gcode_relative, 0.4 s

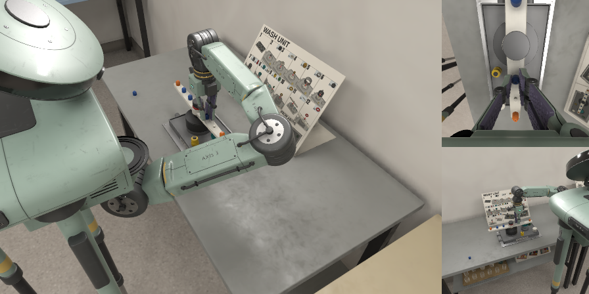R 554 214 130, 0 0 -100, 100 0 0, 14. Base. Camera 156 -573 824, 36 63 -69, 87 -50 0

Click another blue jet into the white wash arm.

G91 G1 X0.0 Y0.0 Z2.3 A0.0 B0.0 C0.0 S9.0
